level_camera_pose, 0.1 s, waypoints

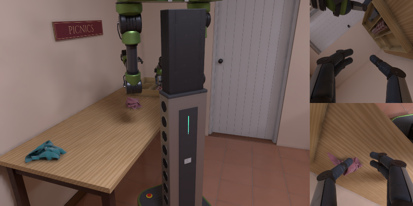R 9 515 1891, -15 98 9, 36 14 -92, 40, tips 0 -29 146, 12 28 147, -12 28 147. L -145 345 1896, 50 27 83, -68 71 18, 39, tips 0 29 145, 12 -27 146, -12 -28 146. Base. Camera 726, -1 34 94, 100 3 0
R502629723485598509536514408040t500500500i500500500m500500500 L464586724550527583432571518039t500500500i500500500m500500500 B500500500

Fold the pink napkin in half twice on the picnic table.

Ri500500501 L465601713554553565416540537039
